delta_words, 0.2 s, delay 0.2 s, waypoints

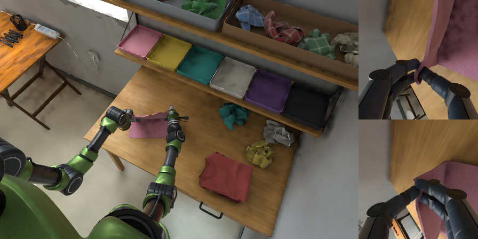R -31 1131 711, -9 65 75, 8 76 -65, 0, tips 0 -5 145, 12 4 146, -12 5 147. L -270 1134 689, 6 64 76, 6 76 -65, 0, tips 0 7 146, 12 -6 147, -12 -5 148. Base. Camera 2017, 1 86 50, 100 -1 0

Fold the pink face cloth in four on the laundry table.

R right 2 down 23 near 32 tipaway 1 open 1t500519490i500485493m500485493 L right 1 down 27 near 20 tipnear 1 cw 2 open 1t500483492i500515493m500515493 B500500500
